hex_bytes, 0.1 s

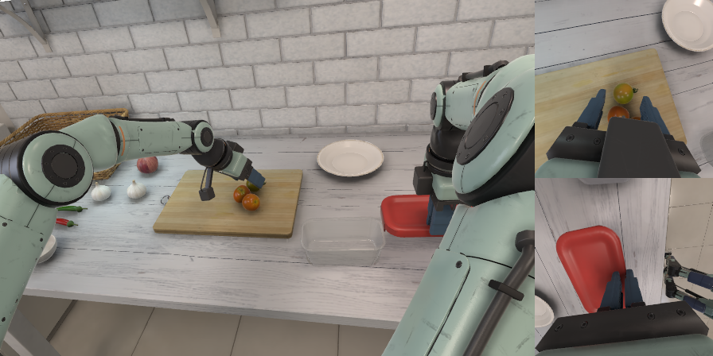R 230 472 455, 0 100 1, -10 1 -99, 11. L -120 526 722, 33 83 45, 81 0 -58, 63. Camera 594, -8 59 80, 99 14 0

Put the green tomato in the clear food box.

800800800800800800FF6801800863800800800546
